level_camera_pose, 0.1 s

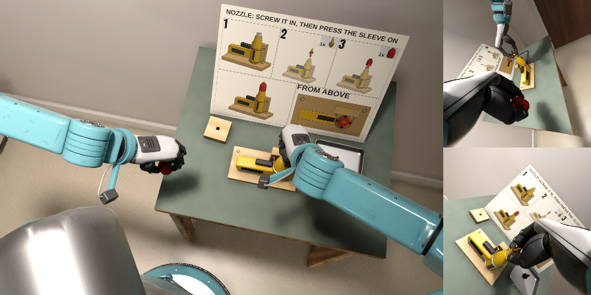R 146 817 294, -1 100 -1, 2 1 100, 9, tips 15 34 124, 24 58 125, 6 59 125. L -118 796 263, 0 100 0, -93 0 -37, 19, tips 15 -28 124, 24 -62 125, 7 -62 125. Base. Camera 975, 0 93 36, 100 0 0
R537704324499600499502501600009t500500500i500500500m500500500 L471699316500600500407500463019t500500500i500500500m500500500 B500500500

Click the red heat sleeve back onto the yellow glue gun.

R537704324500600500550500587000t500516495i499493498m500490496 L471699316500600500407500463004t502480494i497510497m500508497
